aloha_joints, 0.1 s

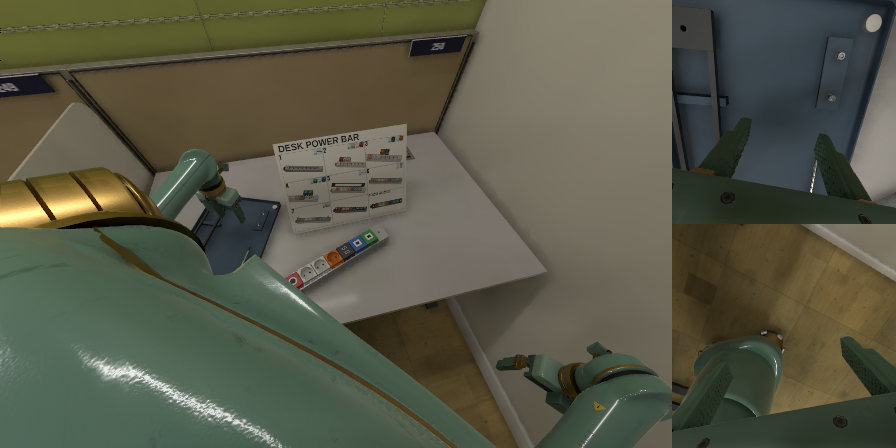R joints 5 -1 14 104 130 132 118, 358 -311 801, 0 0 -100, 0 -100 0, 110. L joints -18 39 32 95 83 -114 37, 242 572 838, 0 -2 -100, 35 -94 1, 65. Torso joints 398. Base. Head 37 56. Camera 103 43 1423, 45 34 -83, 61 -80 0
[-0.317, 0.683, 0.564, 1.650, 1.442, -1.986, 0.639, 0.59, 0.088, -0.020, 0.237, 1.816, 2.277, 2.297, 2.060, 1.00, 0.398, 0.000, 0.000, 0.000, 0.650, 0.970]

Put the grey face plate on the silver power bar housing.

[-0.301, 0.712, 0.634, 1.477, 1.412, -1.922, 0.507, 0.59, 0.088, -0.020, 0.237, 1.816, 2.276, 2.296, 2.060, 1.00, 0.398, 0.000, 0.000, 0.000, 0.650, 0.970]
